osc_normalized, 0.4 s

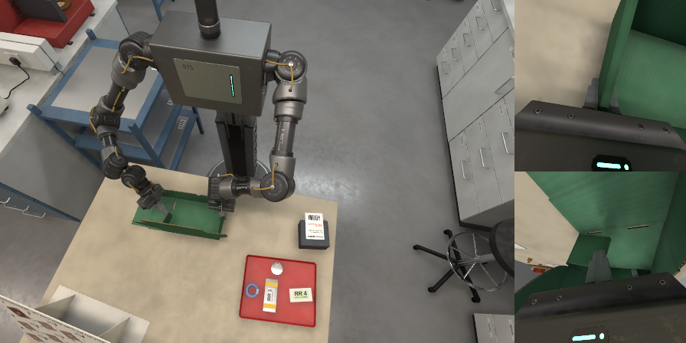R 479 -186 927, 37 50 -78, -93 18 -33, 0. L 437 62 878, 32 1 -95, 4 -100 0, 9. Base. Camera 755 279 2036, -44 -8 -89, -19 98 0

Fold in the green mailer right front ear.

[-0.149, -0.186, 0.123, 0.007, 0.071, 0.041, 0.98, 0.000, 0.000, 0.000, 0.000, 0.000, 0.000, 0.91, 0.000, 0.000, 0.000]
